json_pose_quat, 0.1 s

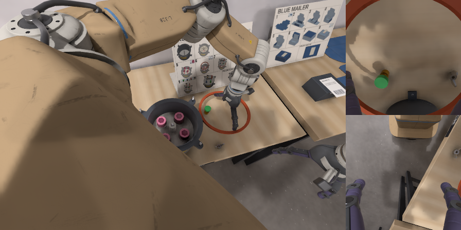R 398 -94 208, 0 0 -100, 0 100 0, 126, tips 0 -74 146, 0 74 147. L 453 216 80, 1 0 -100, -34 -94 0, 126, tips 0 99 128, 0 -94 136. Base. Head 55 60. Camera 57 55 669, 28 41 -87, 82 -57 0
{"right": {"position": [0.398, -0.094, 0.208], "rotation": [0.001, 0.000, -1.000, 0.001], "gripper": 0.126, "thumb": [0.000, -0.074, 0.146], "index": [0.000, 0.074, 0.147]}, "left": {"position": [0.453, 0.216, 0.080], "rotation": [0.001, -0.985, 0.174, -0.002], "gripper": 0.126, "thumb": [0.000, 0.099, 0.128], "index": [0.000, -0.094, 0.136]}, "base": [0.000, 0.000, 0.000], "head": [0.959, 1.046]}

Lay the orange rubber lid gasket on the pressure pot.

{"right": {"rotation": [0.000, 0.000, -1.000, 0.001]}, "left": {"rotation": [0.000, -0.985, 0.174, -0.002], "thumb": [0.000, 0.116, 0.109], "index": [0.000, -0.113, 0.113]}}
